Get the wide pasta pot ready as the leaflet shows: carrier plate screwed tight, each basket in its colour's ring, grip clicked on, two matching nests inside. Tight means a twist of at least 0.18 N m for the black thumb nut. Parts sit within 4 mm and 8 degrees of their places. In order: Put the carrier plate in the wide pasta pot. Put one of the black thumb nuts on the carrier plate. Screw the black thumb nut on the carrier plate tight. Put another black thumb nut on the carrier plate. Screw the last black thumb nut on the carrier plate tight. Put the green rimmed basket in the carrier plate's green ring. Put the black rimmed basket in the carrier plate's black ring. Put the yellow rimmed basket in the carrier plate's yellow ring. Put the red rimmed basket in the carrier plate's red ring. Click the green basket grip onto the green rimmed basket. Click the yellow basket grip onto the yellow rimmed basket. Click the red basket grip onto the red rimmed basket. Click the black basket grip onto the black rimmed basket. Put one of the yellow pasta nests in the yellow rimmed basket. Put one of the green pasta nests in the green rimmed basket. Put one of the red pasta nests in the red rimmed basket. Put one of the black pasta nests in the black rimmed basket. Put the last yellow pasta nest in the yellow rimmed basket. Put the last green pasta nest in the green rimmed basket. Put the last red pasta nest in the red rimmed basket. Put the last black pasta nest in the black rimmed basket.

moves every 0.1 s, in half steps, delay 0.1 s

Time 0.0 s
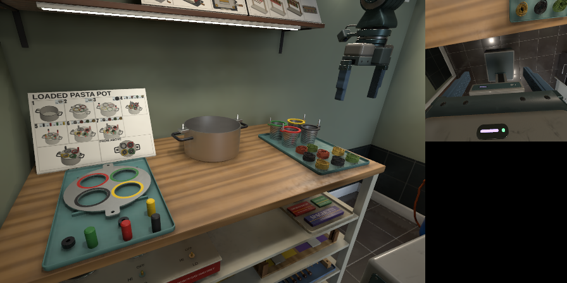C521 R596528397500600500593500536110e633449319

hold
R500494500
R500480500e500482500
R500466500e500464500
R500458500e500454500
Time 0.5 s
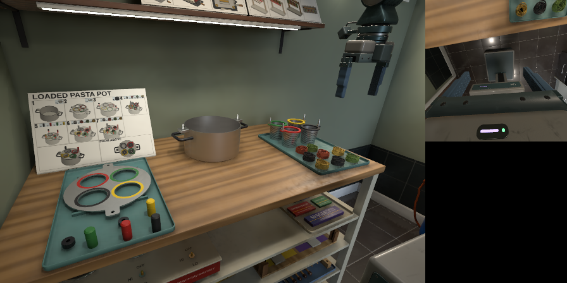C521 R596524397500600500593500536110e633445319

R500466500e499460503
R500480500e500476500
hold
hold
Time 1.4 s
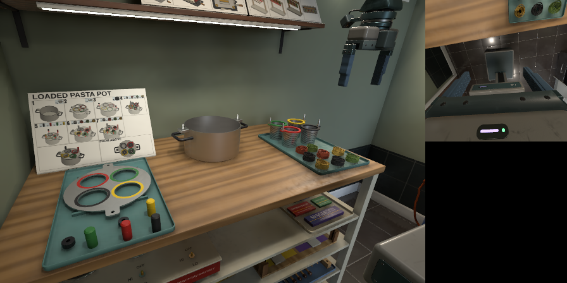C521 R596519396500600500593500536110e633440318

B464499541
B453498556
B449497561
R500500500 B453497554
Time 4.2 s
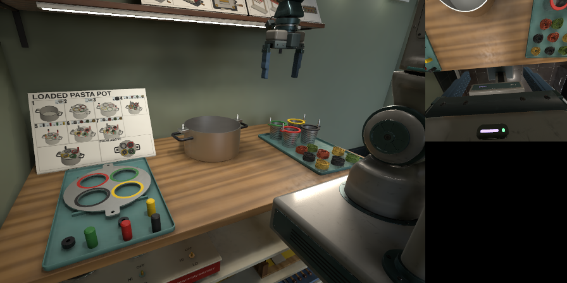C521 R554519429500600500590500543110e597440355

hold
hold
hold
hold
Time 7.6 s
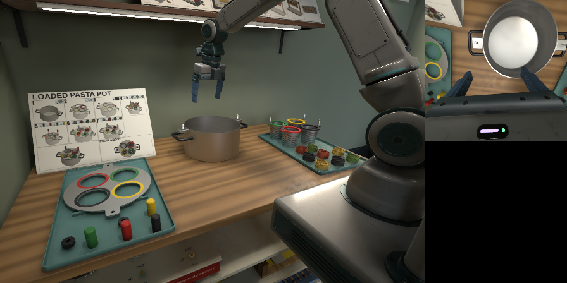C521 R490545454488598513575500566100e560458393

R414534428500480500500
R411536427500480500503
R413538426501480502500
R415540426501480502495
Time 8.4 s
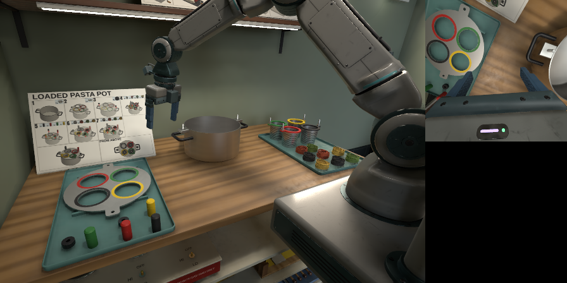C521 R455561424485598510553500585098e538470389

R416550432499478503500
R417552434501480502500
R420558436501482502500
R425560441501484502500
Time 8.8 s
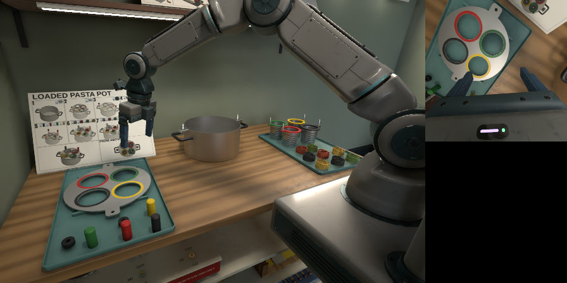C521 R437572410482598507540500592098e526483386

R438562455500490500500
R451556468500494500500
R470544484
R486528494
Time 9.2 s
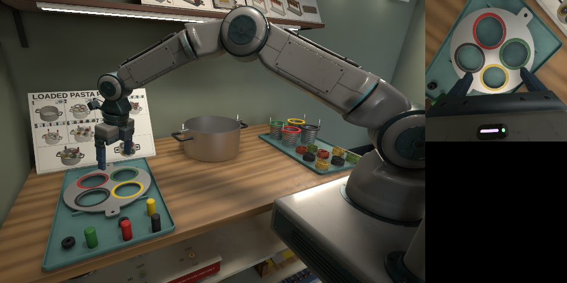C521 R425584401482598506533500594098e516496382

R496514500
hold
hold
hold
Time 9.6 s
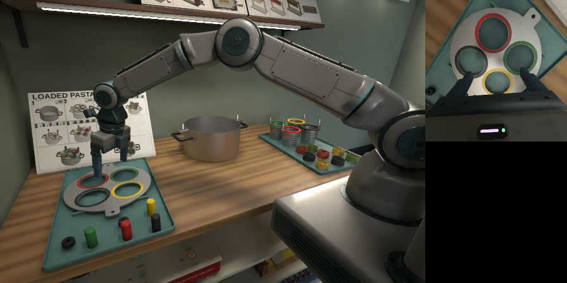C521 R424587401482598506533500594098e516498382

hold
hold
R494516501
R487536504
R485560505
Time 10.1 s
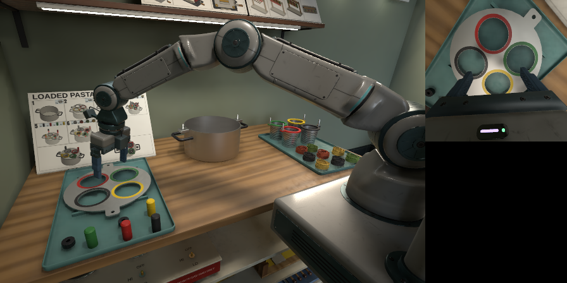C521 R423590401482598506533500594098e514501383

R485568505
R490560503
R492544502
R496530502
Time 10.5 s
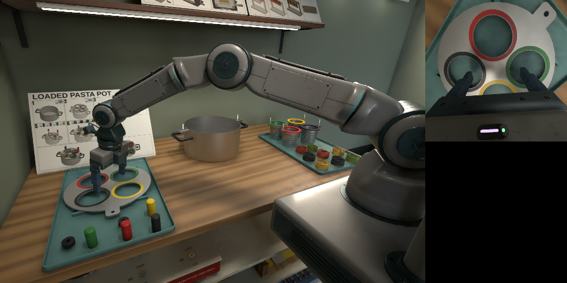C521 R420602402482598506533500594098e511511383

R497522504
R499512503
hold
hold
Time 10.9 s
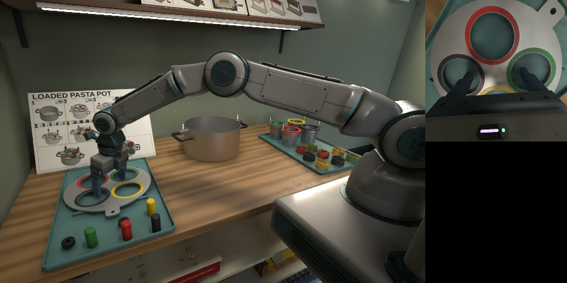C521 R420606402482598506533500594098e510513383

R500498500
R500500500500500500460
R500500500500500500460
R500500500500500500460
R501500502500500500490
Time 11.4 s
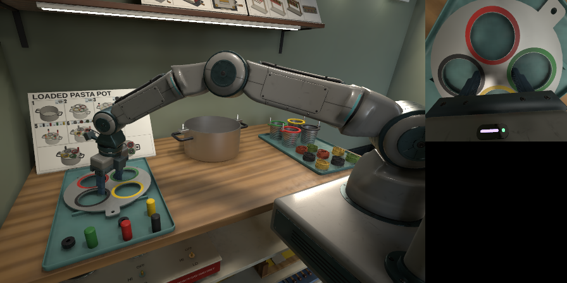C521 R420606402482598506533500594063e510513383

R501500502501502502490
R501500502501500502490
R501496502500500500500
R500478500
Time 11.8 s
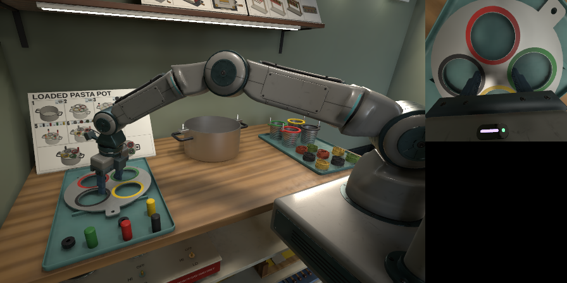C521 R420606402482598506534500594063e510513383

R501454502
R509420509501504502500
R521396521501510502500
R538394537500520500500
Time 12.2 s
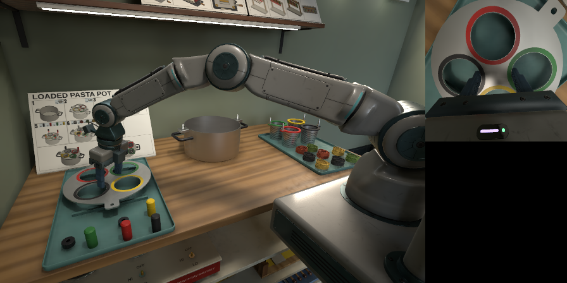C521 R421595403481598507536500593063e514503383

R551408551500528500500
R560428560500534500500
R564438562500538500500
R565446566499540498500
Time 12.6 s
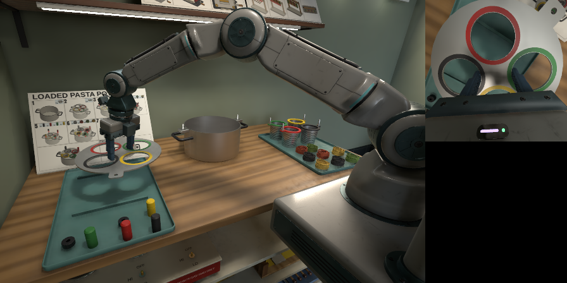C521 R432578414483598511554500584063e522488386

R567450565500538500500
R571458568500538500500
R575462568500538500500
R574466571500540500500
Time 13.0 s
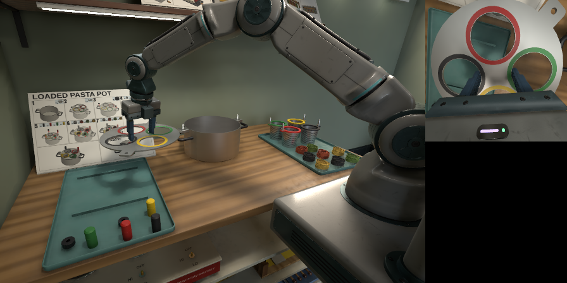C521 R446568428487598515576501565063e530478388

R573470573500540500500
R574474575500538500500
R576478574500538500500
R577482576500540500500
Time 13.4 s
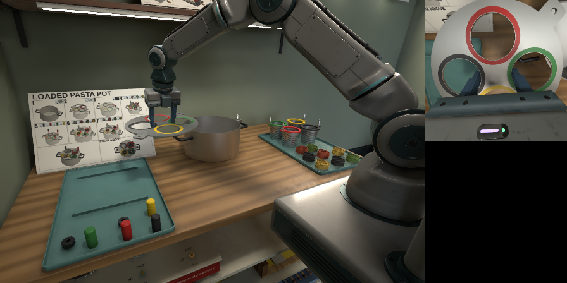C521 R461563444491598518591501541063e537473391

R575484572499540498500
R575486572501538497500
R576488574502538499500
R578492573500538500500
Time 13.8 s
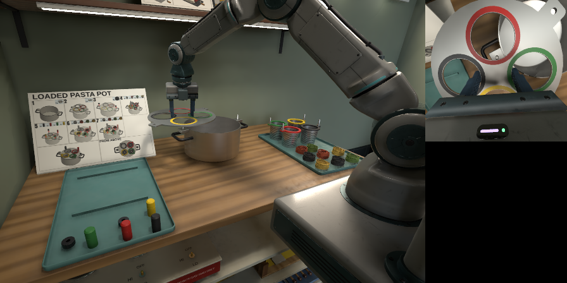C521 R477560459497598519599500513063e542471395

R580496574500538500500
R581504576500534500500
R579514575502528499500
R567526565502518499500
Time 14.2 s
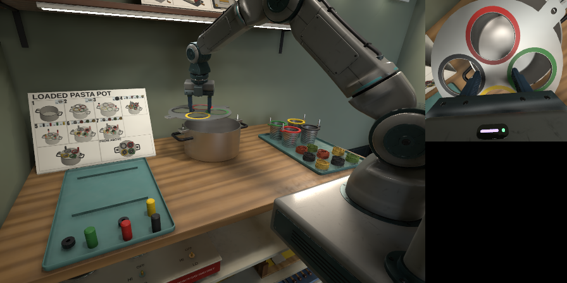C521 R493561475502598519599500487063e546472402

R550534547500510500500
R527532523500504500500
R510526506
hold
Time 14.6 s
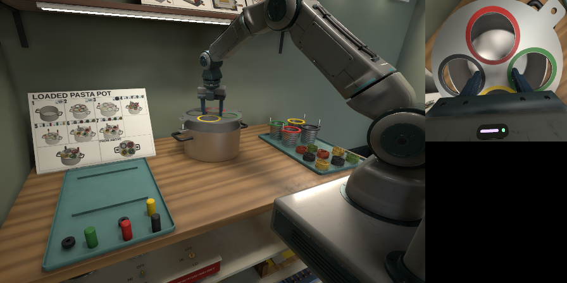C521 R502568483504598519598500481063e547475406

R499502498
hold
hold
R500500500
R502504499
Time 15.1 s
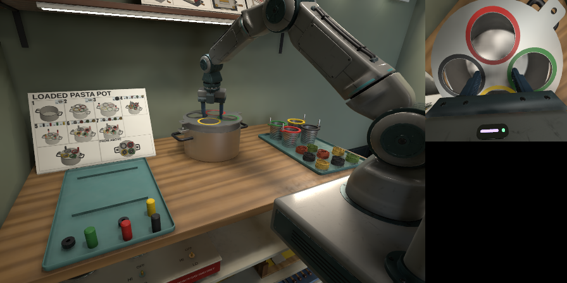C521 R502569483504598519598500481063e546476406

R503506501
R502506499
R501506497
R501506497
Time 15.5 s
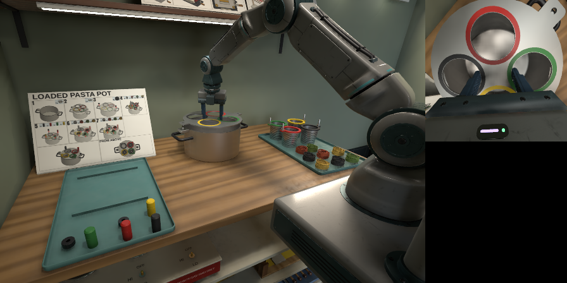C521 R502571483504598519598500481063e546476407

R502506499
R502502499
hold
hold
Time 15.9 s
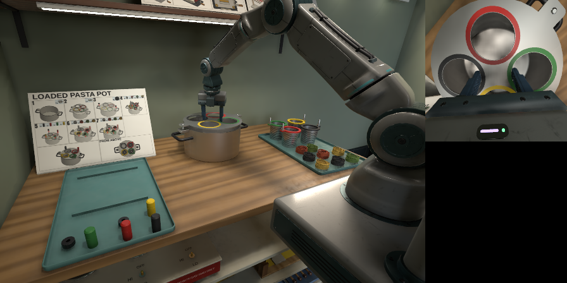C521 R502572483504598519598500481063e546477407

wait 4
R499496498
hold
hold
hold
R500506500
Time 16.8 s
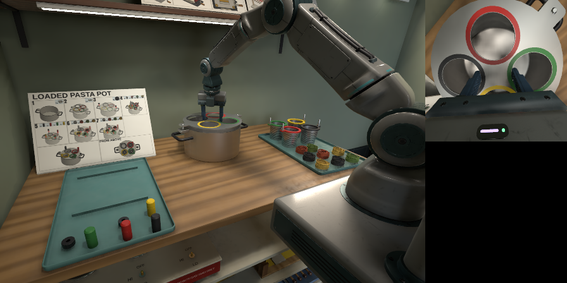C521 R502572483504598519598500481063e546476407

R502512499
R502514499
R500510500
R499506498
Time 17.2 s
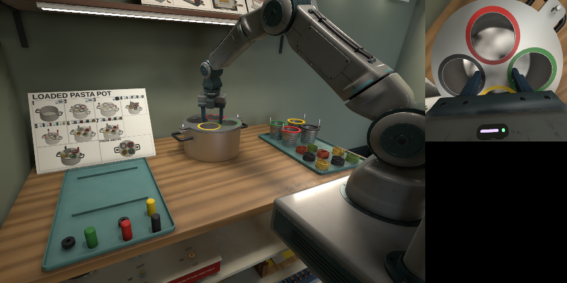C521 R502575483504598519598500481063e545478407

R499502498
hold
R502498499
hold
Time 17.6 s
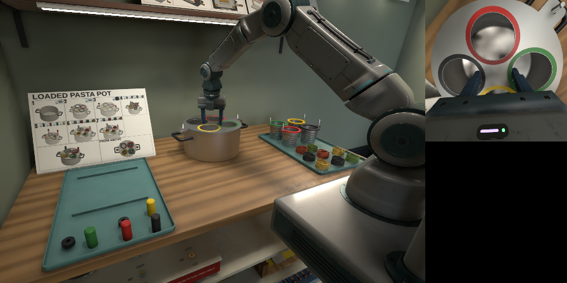C521 R502576483503598519598500481063e545478407

hold
R500500500500500500525
hold
hold
hold
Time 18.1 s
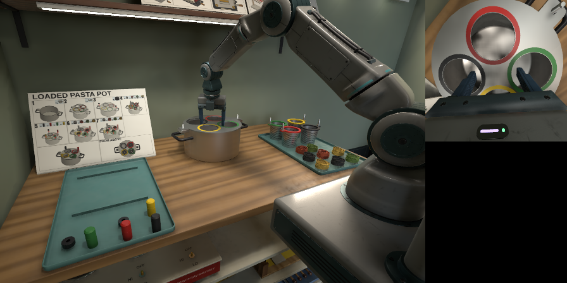C521 R502576483503598519598500481088e545478408

R502498499
R502482499
R498462492500500500489
R483454461500496500500
R465458428498490501472e507460459
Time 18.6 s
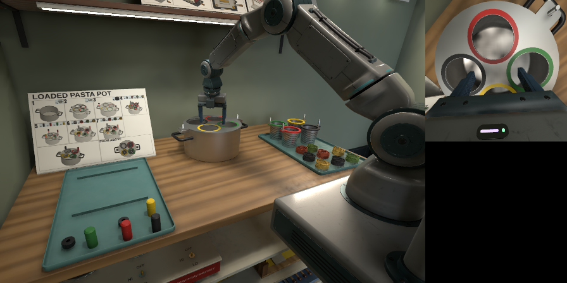C521 R502571482503598519598500481077e546474404

R453470407498480501500
R453484403497472499482
R454494400496466500500
R455498402495464498500
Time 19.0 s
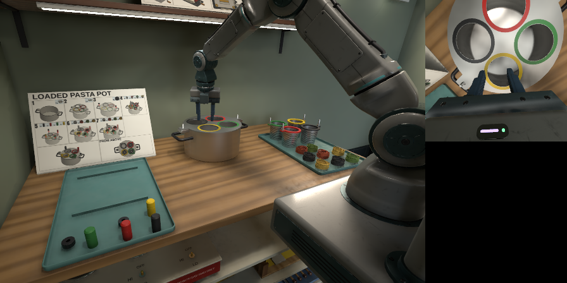C521 R492566463500598518600500496040e547467395

R456502406495462498500
R456506406493462499500
R457508407494462501500
R458508409496462500503
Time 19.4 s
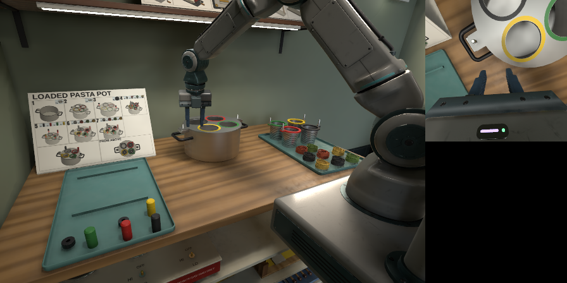C521 R483567443497599514597500523040e547464389

R457510407495462498500
R456514406495462498495
R459516406495462498500
R460514408496462497500
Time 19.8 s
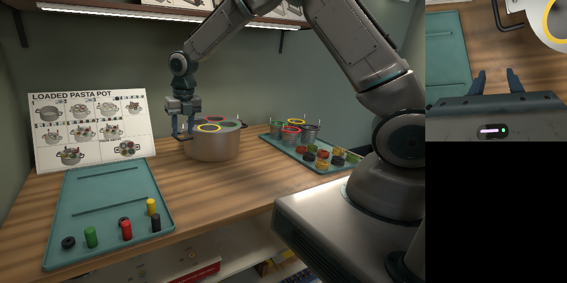C521 R474569423494599509587501549038e544463384

R460516408496462495500
R459518406496462495500
R458520409496462497500
R458522409496462497500
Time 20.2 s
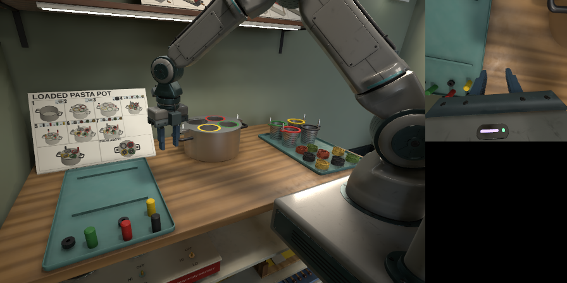C521 R466573404495600505570500571038e539466380

R459526411496462497500
R458528409496462497500
R460530408498462496500
R462534407497464495500
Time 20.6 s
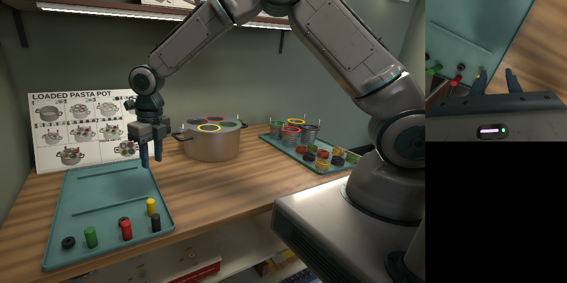C521 R457578385497600502548500588038e531471376

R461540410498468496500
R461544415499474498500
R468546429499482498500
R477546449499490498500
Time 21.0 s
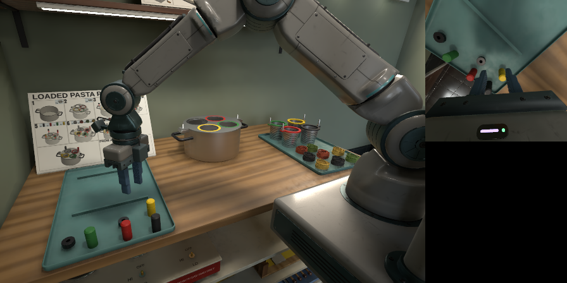C521 R449587367499600500528500596038e522480370

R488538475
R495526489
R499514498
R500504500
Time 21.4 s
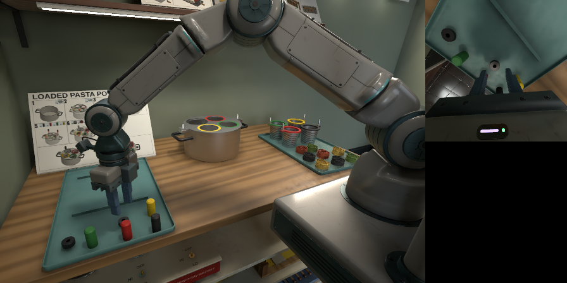C521 R447594361500600500526500597038e519485368

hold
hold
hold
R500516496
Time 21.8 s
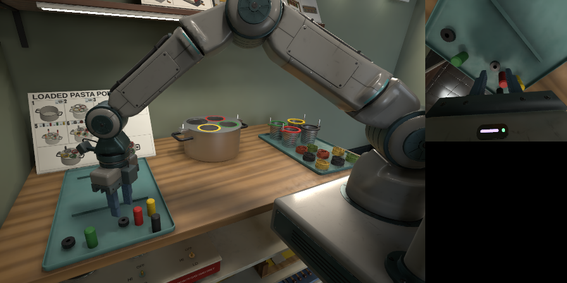C521 R447594362500600500526500597038e519485368

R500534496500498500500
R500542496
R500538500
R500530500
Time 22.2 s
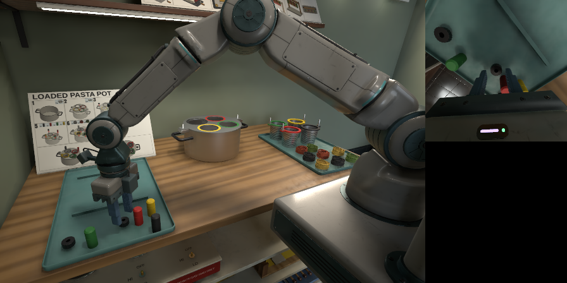C521 R447602361500600500525500597038e516489368

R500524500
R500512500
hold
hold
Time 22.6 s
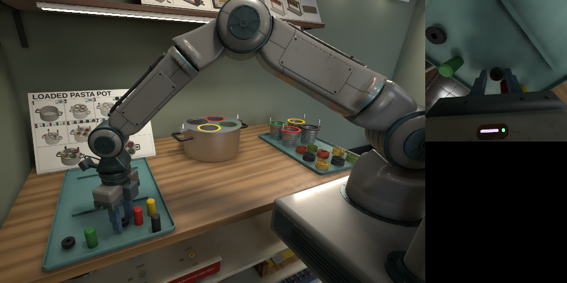C521 R447605361500600500525500597038e515491368

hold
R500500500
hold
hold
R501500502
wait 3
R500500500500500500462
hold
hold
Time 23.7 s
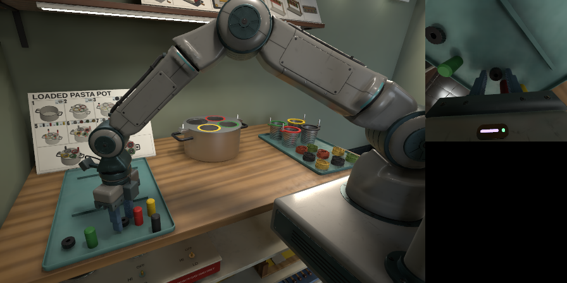C521 R447605361500600500525500597024e515491368

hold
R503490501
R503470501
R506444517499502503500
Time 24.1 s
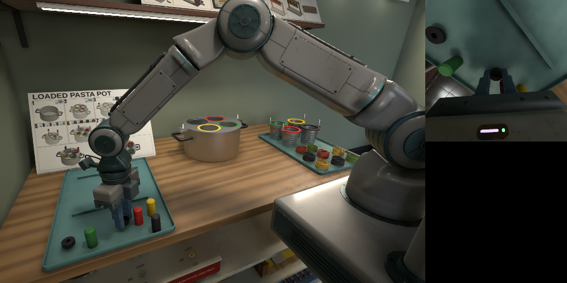C521 R447603361500600500525500597023e516489368

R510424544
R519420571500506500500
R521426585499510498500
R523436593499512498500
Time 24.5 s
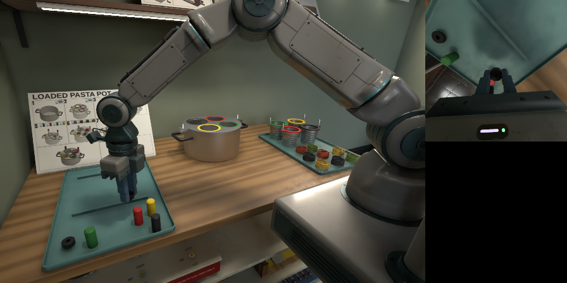C521 R450587374499600500529501596023e524479374

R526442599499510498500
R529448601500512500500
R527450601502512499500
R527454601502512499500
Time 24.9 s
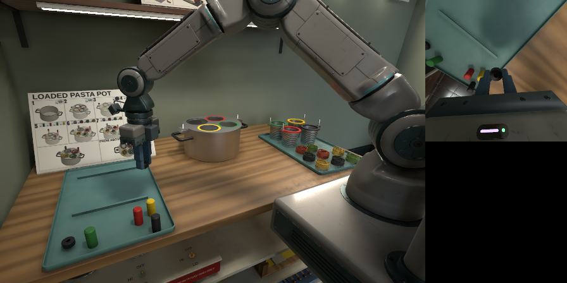C521 R455576394499600500537500593023e532474383

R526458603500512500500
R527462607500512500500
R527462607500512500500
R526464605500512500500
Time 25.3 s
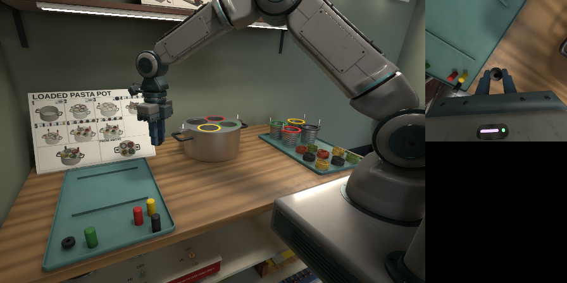C521 R461567416499600500545500590023e537472391

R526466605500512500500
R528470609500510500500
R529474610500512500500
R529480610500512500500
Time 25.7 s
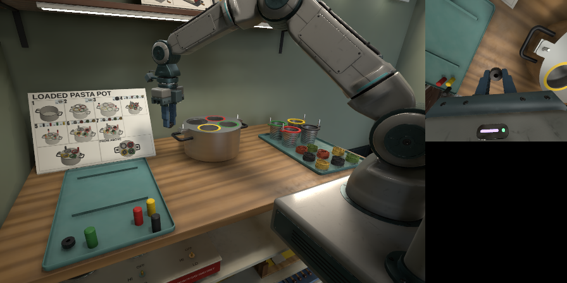C521 R466561438499600499552501585023e541475399

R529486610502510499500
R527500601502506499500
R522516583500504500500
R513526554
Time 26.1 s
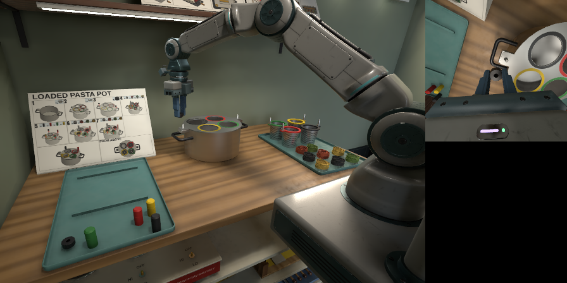C521 R472561459500600500556501583023e541483408

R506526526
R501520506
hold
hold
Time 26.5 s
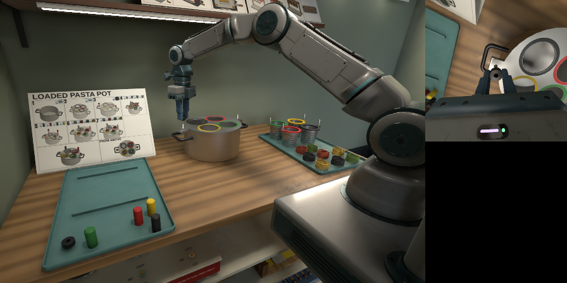C521 R472565462500600500556501583023e541486411

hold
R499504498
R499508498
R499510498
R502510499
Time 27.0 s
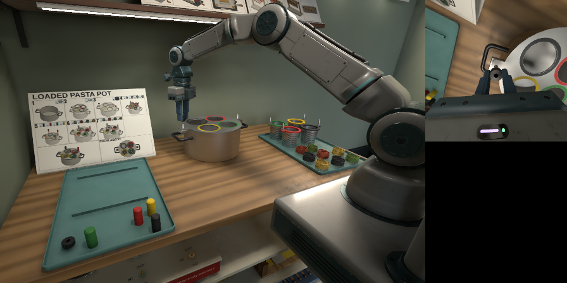C521 R472566462499600500556501583023e541486411

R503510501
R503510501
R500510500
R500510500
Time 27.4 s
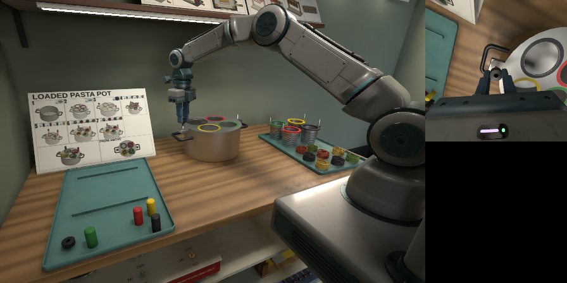C521 R472568462499600500556501583023e540486411

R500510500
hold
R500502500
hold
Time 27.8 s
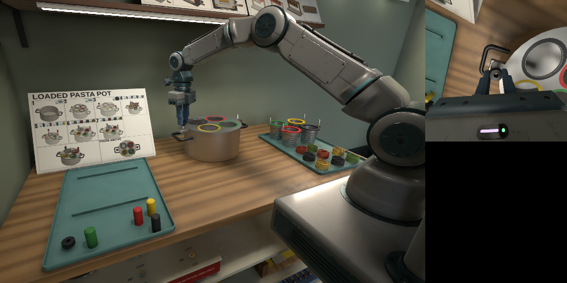C521 R472570462499600500556501583023e540487411

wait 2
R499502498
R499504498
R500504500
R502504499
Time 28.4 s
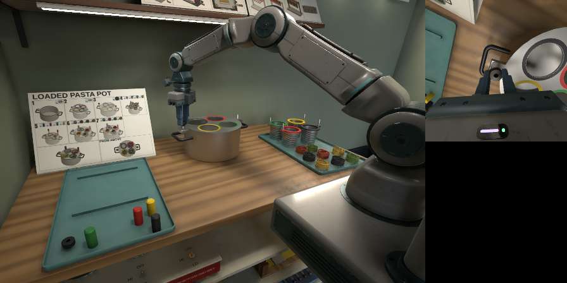C521 R472570462499600500556500583023e540487411

R502504499
R502506499500500500515
hold
hold
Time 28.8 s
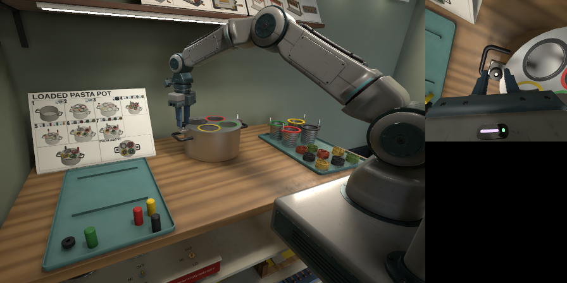C521 R472571462499600500556500583038e540487411

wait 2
R500502500
R498502501500494500500
R501502502500456500500
R501500502500414500500
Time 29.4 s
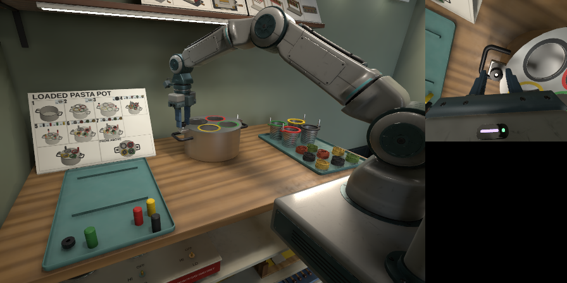C521 R472572462499600500553501585038e540488412

R503500501500390500500
R500500500500386500500e520508524
R500502500500386500500
R501500502500388500500
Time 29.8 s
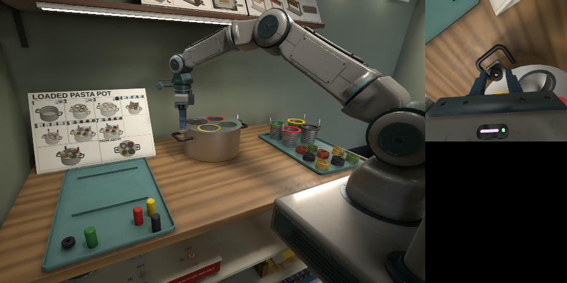C521 R472572462500600499479501598038e544489416

R500500500500386500500
R499498498500386500500
R502500499500386500500
R500500500500388500500
